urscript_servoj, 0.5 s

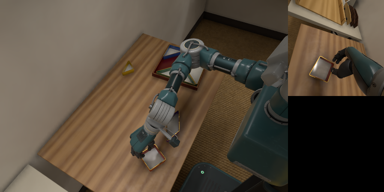R joints 78 12 -90 114 60 -70 40, 367 177 83, -5 -13 -99, 42 90 -14, 20, tips 15 29 124, 24 65 126, 6 64 125, -10 40 66, -21 39 60. Torso joints 649. Camera 168 436 908, 35 -47 -81, -83 -56 -3
servoj([1.3684, 0.2060, -1.5690, 1.9855, 1.0497, -1.2168, 0.6895])
rq_move(201)
set_thumb([0.015, 0.029, 0.124])
set_index([0.024, 0.065, 0.126])
set_middle([0.006, 0.064, 0.125])
set_ring([-0.010, 0.040, 0.066])
set_little([-0.021, 0.039, 0.060])
set_torso([0.649])

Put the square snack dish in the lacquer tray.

servoj([1.3261, 0.1317, -1.6211, 1.9126, 1.0060, -1.1648, 0.6626])
set_thumb([0.015, 0.030, 0.125])
set_middle([0.006, 0.065, 0.125])
set_torso([0.650])
